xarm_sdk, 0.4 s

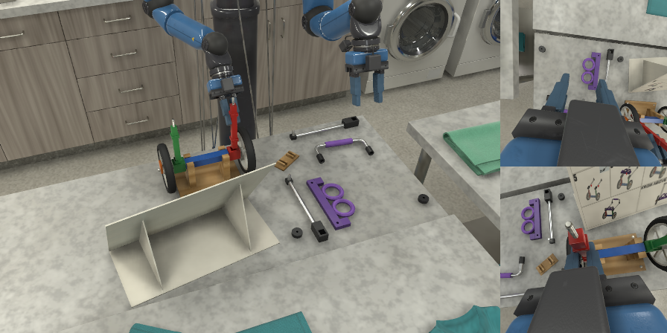R 434 -49 203, 68 17 -71, 24 -97 0, 15. L 558 290 340, 42 6 -91, 17 -99 1, 50. Base. Camera 1556 -111 1062, -73 7 -68, 10 100 0
right.set_servo_cartesian([434.3, -49.5, 202.5, 179.9, -44.8, 13.7])
right.set_gripper_position(136)
left.set_servo_cartesian([558.0, 289.6, 339.8, 179.1, -25.1, 10.0])
left.set_gripper_position(452)
base.move(0.0, 0.0, 0.0)

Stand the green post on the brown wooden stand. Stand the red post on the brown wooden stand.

right.set_servo_cartesian([433.5, -52.3, 199.8, 180.2, -44.9, 13.2])
right.set_gripper_position(68)
left.set_servo_cartesian([557.9, 289.6, 339.9, 179.1, -25.1, 10.0])
base.move(0.0, 0.2, 0.0)
